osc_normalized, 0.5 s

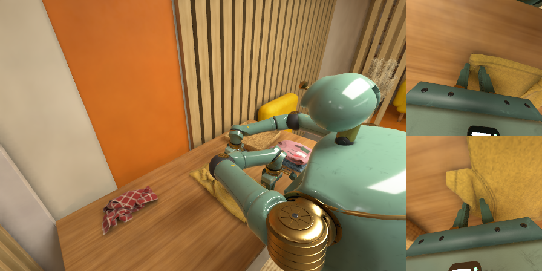R 620 -179 777, 14 0 -99, 0 100 0, 25. L 344 -134 774, 0 0 -100, 0 100 0, 22. Base. Camera 37 504 1477, 67 -55 -50, -66 -75 -6

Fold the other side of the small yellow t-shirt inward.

[-0.006, 0.036, -0.004, 0.011, -0.008, -0.002, 0.86, -0.002, 0.036, 0.001, 0.003, 0.001, 0.000, 0.88, 0.000, 0.000, 0.000]
